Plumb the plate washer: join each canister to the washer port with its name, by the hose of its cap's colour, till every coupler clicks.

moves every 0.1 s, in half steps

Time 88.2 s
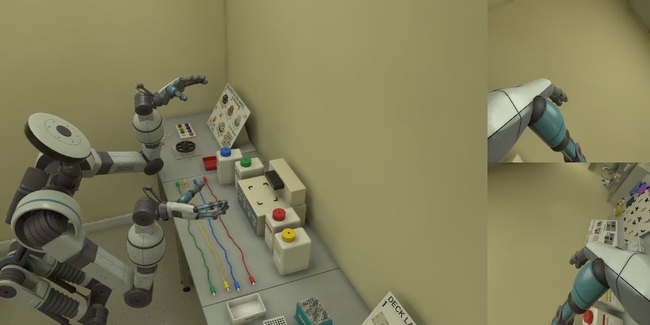C535 R468750553578487561562504421119t521486652i530630654m506630655e386871544 L441702675582483445450523417119t521513652i530370654m506370654e370827720

hold
Li499500500m500502500
Li497500500m500524498
Li494500500m500554482
Li493500499m502566454
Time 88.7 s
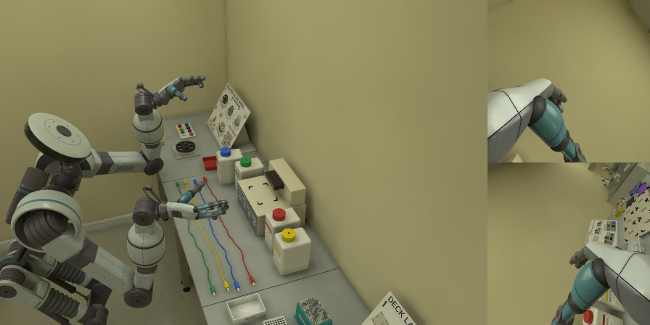C535 R468750553578487561562504421119t521486652i530630654m506630655e386871544 L441702675582483445450524417102t521514652i525371653m506413644e370827720

Lm503547449
Lm502520464
hold
Lm500502492
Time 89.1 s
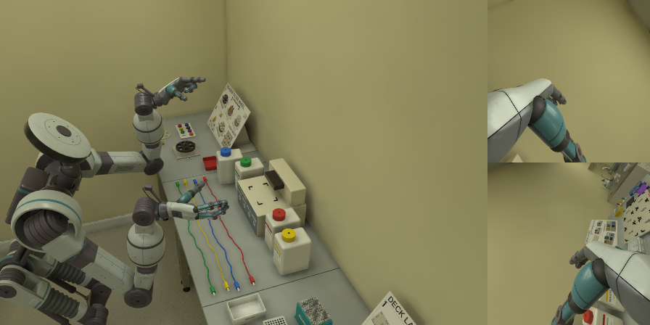C535 R468750553578487561562504421119t521486652i530630654m506630655e386871544 L441702675582483445450523417083t521514652i522374654m508446598e370827720

Lm500500494
Ri499500500m500498500
Ri497500500m500476498
Ri494500500m501446482
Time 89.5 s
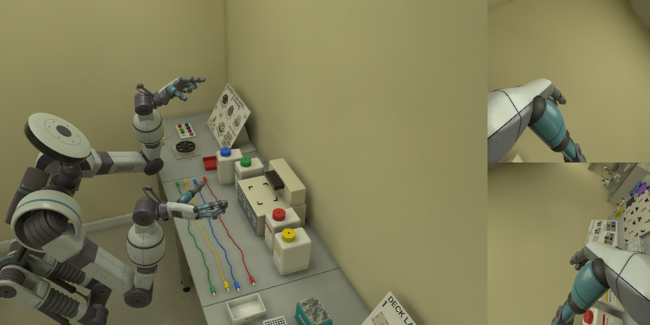C535 R468750553578487561562504421115t521486652i528629654m506614654e386871544 L441702675582483445450524417084t521514652i522375654m508445593e370827720

Ri493500499m502434454
Rm502453449
Rm502480464
hold
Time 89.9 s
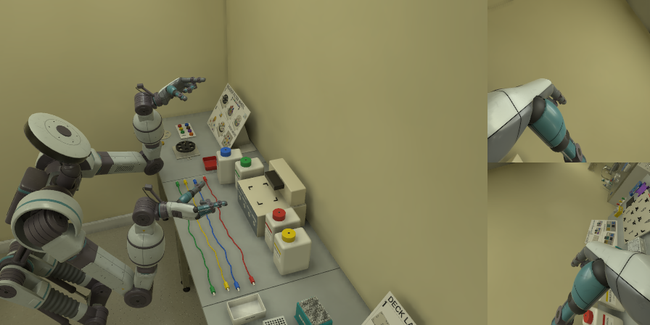C535 R468750553578487561562504421084t521486652i522626654m508555600e386871544 L441702675582483445450524417084t521514652i522375654m508445593e370827720

Rm500498492
Rm500500494
R500496500m500500496e499496512 L500496500e506500493
R498486499e496486538 L498486499e516496477
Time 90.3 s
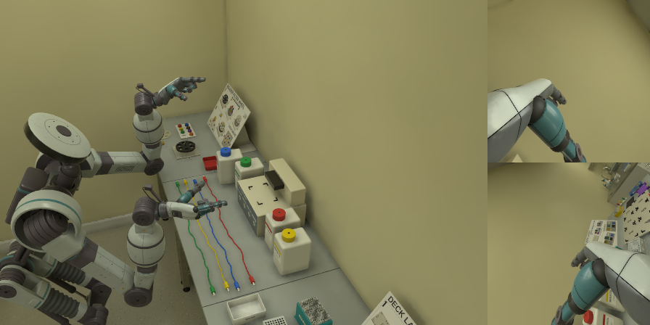C535 R468750553578487561562504421084t521486652i522625654m508554593e386870545 L441702675582483445450524417084t521514652i522375654m508445593e371827719

R498472499e495470557 L498474499e524488465
R498460499e492458560 L498462499e524478463
R498452499501500498500e493448558 L496452499e522466463
R498442499e499438558 L496442499501500498500e526456465
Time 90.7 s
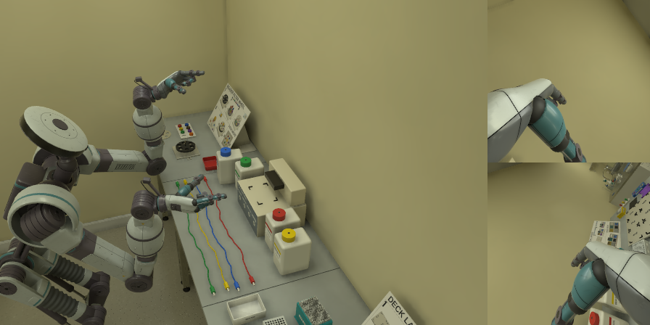C535 R467741553578487561562504422084t521486652i522625654m508554593e385862556 L441693675582482445450524417084t521514652i522375654m508445593e376822712

R498444499e502438548 L498444499e521456468
R500450500e496444536 L498450499e513458475
R500456500e490448528 L498456499e508460477
R498452499e488448528 L498454499e506460477
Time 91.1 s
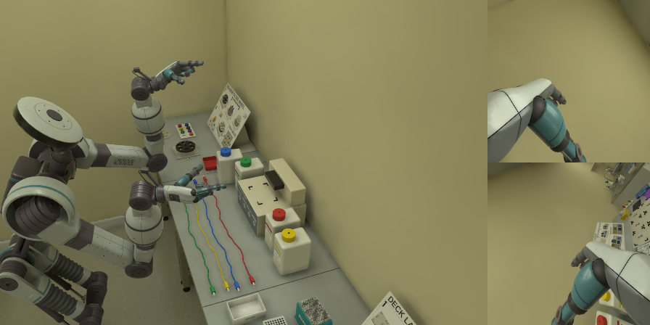C535 R467730553578486561562504422084t521486652i522625654m508554593e385850565 L440682675582482445450524417084t521514652i522375654m508445593e379813707

R498450499e486446527 L498452499e504458476
R498452499e483444526 L498452499e502458478
R498450499500502500500e482442528 L498448499e502454476
R498450499501502498500e481442526 L498450499e498456475
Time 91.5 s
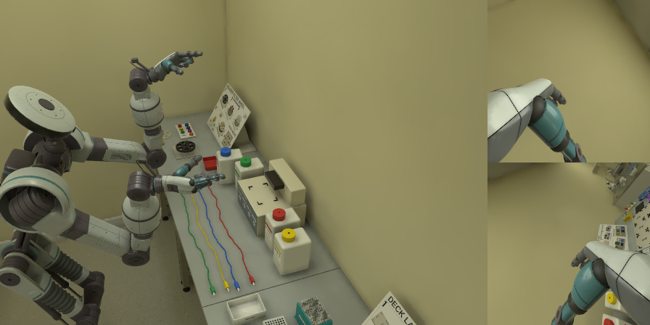C535 R467719553578486561562504421084t521486652i522625654m508554593e382837570 L440671675582482445450524417084t521514652i522375654m508445593e380803702

R498452501e479444523 L496452499501500498500e495458474
R500456500e479444523 L498456499e495462474
R500456500e477444523 L498456499e493460473
R500458500e473442524 L500460500e491460471
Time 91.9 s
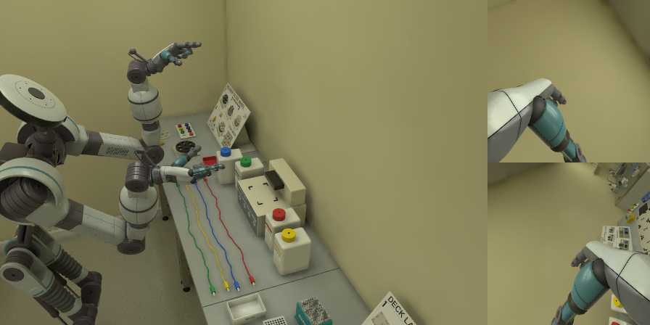C535 R467709553578485561562503421084t521486652i522625654m508554593e378826575 L439662675581481445450525417084t521514652i522375654m508445593e379795696

R500462500e469444525 L502462501e488464468
R500466500e466444526 L504466501e488466461
R504476501499500502500e460448526 L506476502499498502500e482472460
R506490500e454456525 L510490501499498504500e476482458
